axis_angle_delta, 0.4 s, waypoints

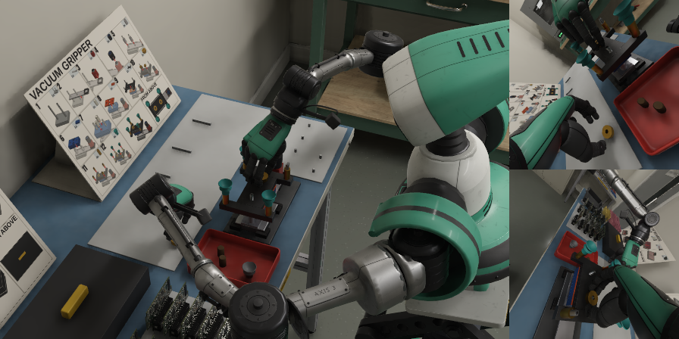R 436 -18 109, 15 -6 -99, 31 95 -1, 23, tips 14 30 124, 24 69 125, 6 68 125, -10 40 63, -21 40 57. L 571 146 54, 16 -1 -99, 0 100 -1, 40, tips 15 -20 125, 24 -74 126, 6 -74 125, -10 -40 66, -21 -39 60. Base. Camera 28 1088 1169, 27 -70 -66, -93 -37 0

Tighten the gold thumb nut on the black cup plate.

right position: 0.2 -0.1 0.1; rotation: 0.01 0.00 1.00 51.2; gripper: 2.6; thumb: 0.0 0.0 0.0; index: 0.0 0.1 0.0; middle: 0.0 0.2 0.0; ring: 0.0 0.0 0.0; little: 0.0 0.0 0.0
left position: 0.0 0.0 0.0; thumb: 0.0 0.0 0.0; index: 0.0 0.1 0.0; middle: 0.0 0.0 0.0; ring: 0.0 0.0 -0.1; little: 0.0 0.0 0.0
base: 0.0 0.0 0.0
